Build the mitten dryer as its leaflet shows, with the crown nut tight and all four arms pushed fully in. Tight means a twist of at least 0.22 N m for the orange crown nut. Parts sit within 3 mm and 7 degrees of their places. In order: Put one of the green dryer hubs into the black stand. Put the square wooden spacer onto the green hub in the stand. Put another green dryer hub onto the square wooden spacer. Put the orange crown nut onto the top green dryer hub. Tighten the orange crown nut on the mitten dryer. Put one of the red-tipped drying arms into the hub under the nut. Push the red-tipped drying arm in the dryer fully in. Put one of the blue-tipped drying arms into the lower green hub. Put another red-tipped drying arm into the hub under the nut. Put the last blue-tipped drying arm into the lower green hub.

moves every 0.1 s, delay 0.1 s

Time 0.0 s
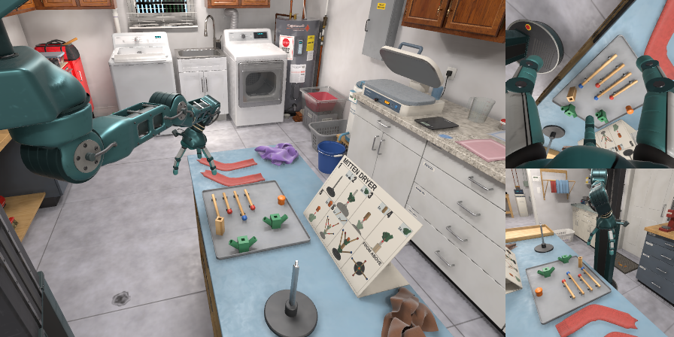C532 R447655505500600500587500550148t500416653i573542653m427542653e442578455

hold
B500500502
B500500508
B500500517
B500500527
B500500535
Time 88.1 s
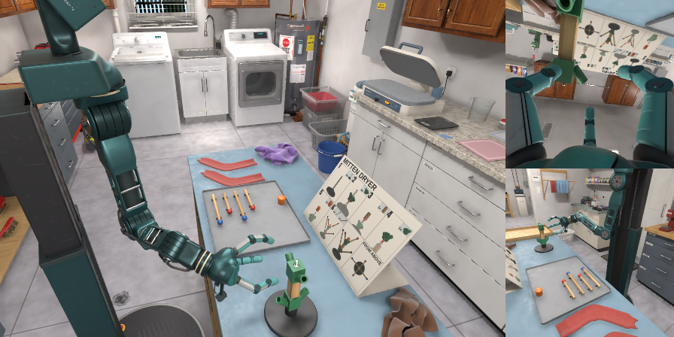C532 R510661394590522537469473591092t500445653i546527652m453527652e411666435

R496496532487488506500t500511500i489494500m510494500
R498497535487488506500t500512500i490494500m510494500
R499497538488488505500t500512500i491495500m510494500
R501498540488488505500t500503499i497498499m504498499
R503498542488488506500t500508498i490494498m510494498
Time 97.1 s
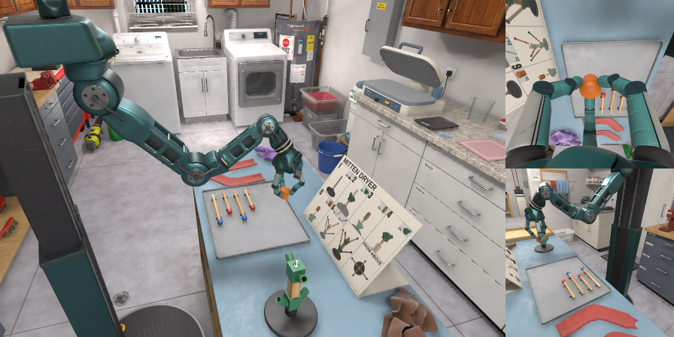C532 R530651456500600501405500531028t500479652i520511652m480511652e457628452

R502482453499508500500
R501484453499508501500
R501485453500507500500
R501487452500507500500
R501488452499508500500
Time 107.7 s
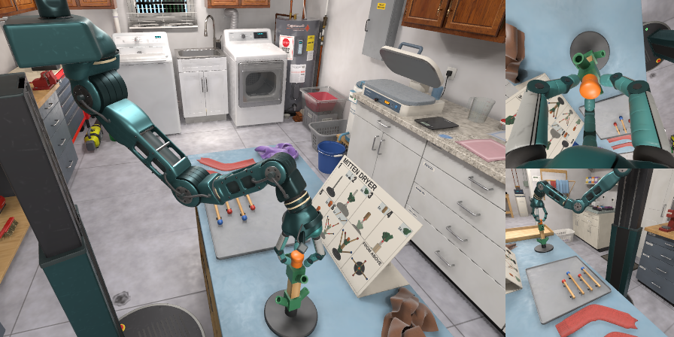C532 R530649384500600500421500561035t500474652i522513652m477513652e461619418

Rt500504500i496498500m503498500
Ri496498500m504498500
Rt500504500i501500500m499500500
Rt500503499i494497498m505497498
Rt500509496i487492494m513493494
Rt500514493i480488489m520488489
Rm519489490
hold
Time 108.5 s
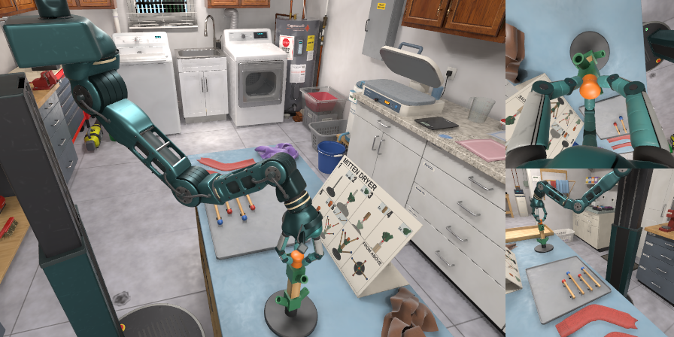C532 R530649384500600500421500561028t500479651i519511652m480512652e462619418

hold
R500501500
R500502500500502500500
R500502500500515500500
R500502500500529500500
R500502501500536500500
R500502500500537501500
R501502501500537501500
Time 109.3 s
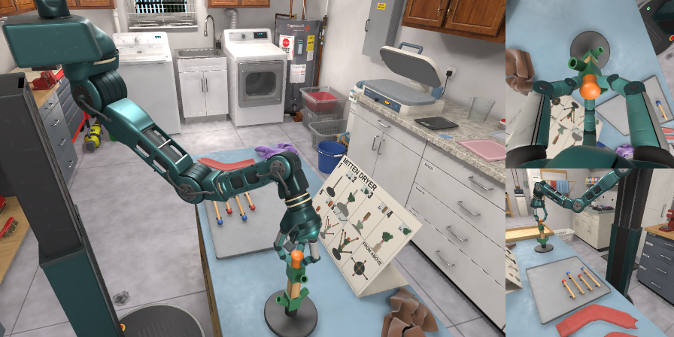C532 R530649384501600501453500588028t500479651i519511652m480512652e465616421

R501502501500538500500
R501502501500538500500
R501502501500537501500
R501502500500537501500
R501502500499537501500
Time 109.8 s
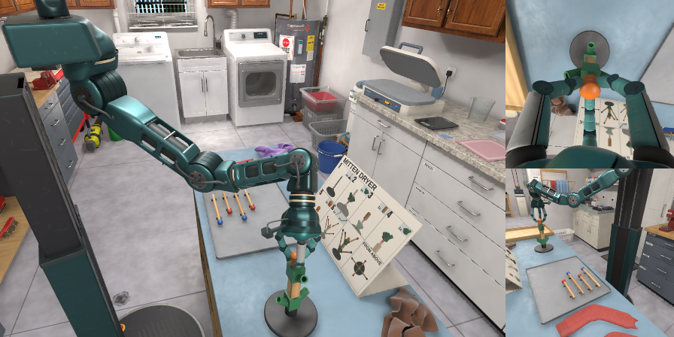C532 R530649384500600501525499597028t500479651i519511652m480512652e473605421

R501502500499537500500
R502502500500535500500
R501502499500523500500
hold
hold
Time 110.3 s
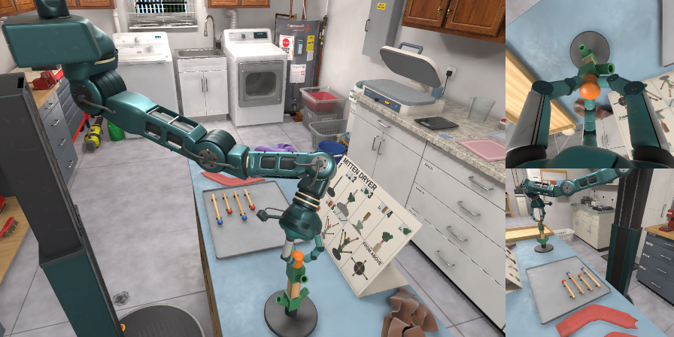C532 R530649384501600500566500575028t500479651i519511652m480512652e479592418

hold
R501501499t500506497i490495496m510495496
R501500499t500499500i499500500m501500500
Ri501500500m499500500
Rt500499500i501501500m499501500
Rt500498500i501501500m498501500
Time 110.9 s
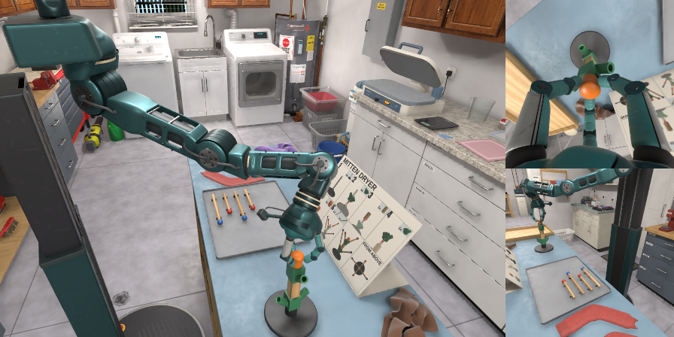C532 R530649384500600500566500575034t500475652i522513653m477513652e479592418

Rt500497500i502501500m498501500
Rt500497500m497502500
R500500501i502501499m499501500
hold
Ri502501500
R500500500501497500500t500498500m499500500
R500500500501483500500t500498501
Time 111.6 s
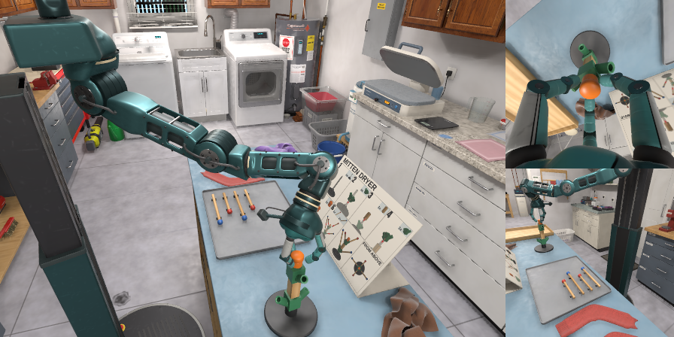C532 R530649384500600500566500575038t500473652i524514652m476514652e479592418

R500500500500467500500
R499501501499457500500
R499500501500450500500t500499500
R499500500500446500500
R499500499500445500500
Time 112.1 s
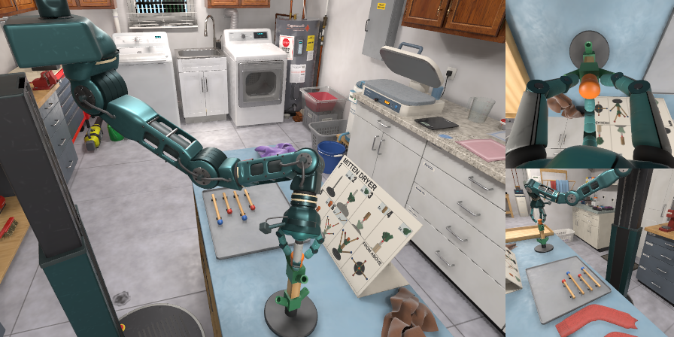C532 R530649384500600501501499600040t500471653i524514652m475514652e469612421

R499500499500445500500
R500500499500445499500
R500500499499456499500
R500500500499477499500
hold
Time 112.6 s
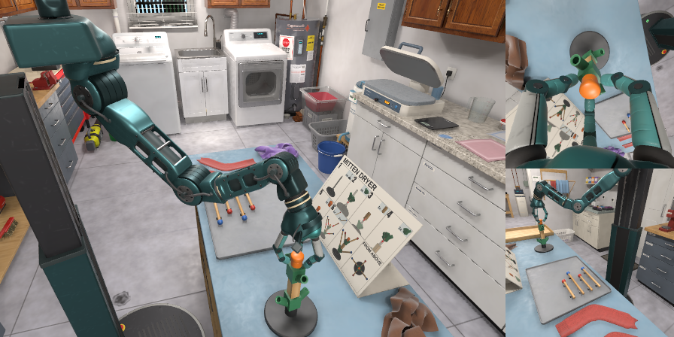C532 R530649384500600499421501562041t500471652i524514652m475514652e461620419

hold
Rt500502500i499499500m501499500
Rt500505500i496498500m503498500
hold
Rt500505500i496498500m503498500
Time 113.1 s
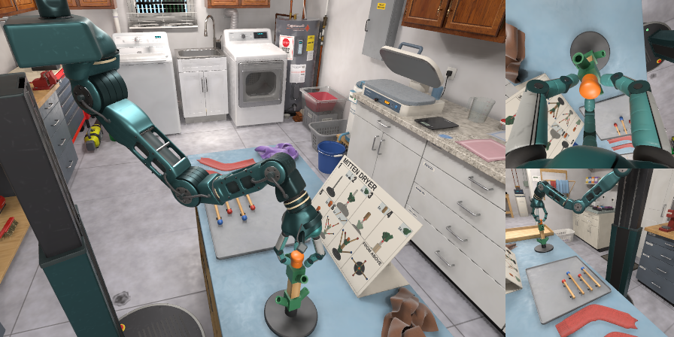C532 R530649384500600500421501561036t500474652i523513652m477513652e461620419

Rt500505500i496498500m504498500
Rt500505500i496498500
Rt500502499i497499499m502499499
Rt500507496i490494495m509495495
Rt500513494i483490491m516491492
Rt500515493i481489490m519489491
Rm518490491
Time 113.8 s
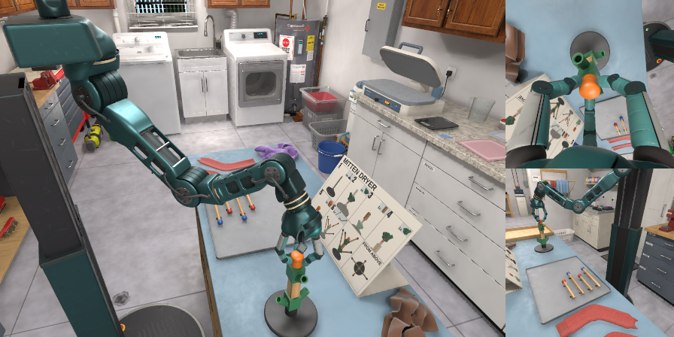C532 R530649384500600500421500561028t500478652i519511652m480512652e461620419

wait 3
R500500500500502500500
R500500500500515500500
R500500500500529500500
R500500500500536500500
R500500500500536500500
R500499499500536501500
